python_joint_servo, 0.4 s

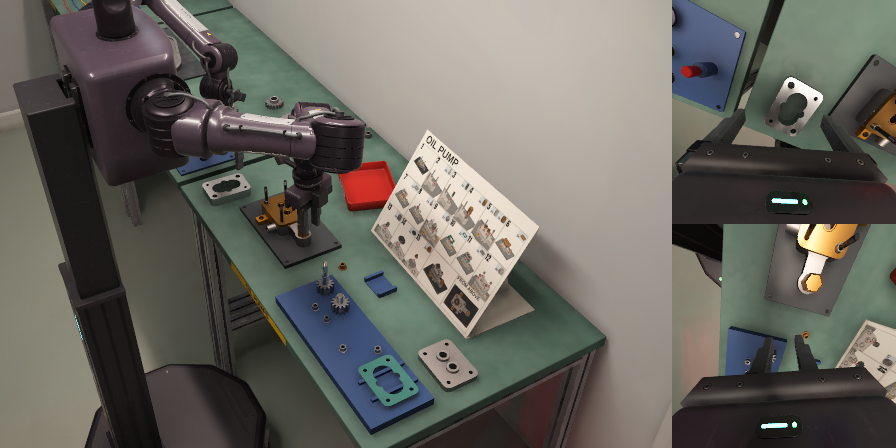R joints 93 45 -116 120 -67 -11 51, 370 -169 123, 1 0 -100, 93 36 1, 30. L joints 89 61 -123 124 -61 -19 -10, 322 242 84, 0 0 -100, 37 -93 -1, 110. Torso joints 895. Base. Camera -247 -1406 1256, 37 68 -63, 87 -49 0
right.servo_j([1.616, 0.787, -2.028, 2.087, -1.176, -0.185, 0.893])
right.gripper.move(0.030)
left.servo_j([1.556, 1.062, -2.152, 2.166, -1.069, -0.327, -0.172])
left.gripper.move(0.110)
torso.move(0.895)
base.move(0.000, 0.000, 0.000)

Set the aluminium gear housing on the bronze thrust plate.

right.servo_j([1.686, 1.090, -2.100, 2.146, -1.176, -0.187, 0.492])
left.servo_j([1.464, 0.951, -2.172, 2.120, -0.988, -0.397, -0.530])
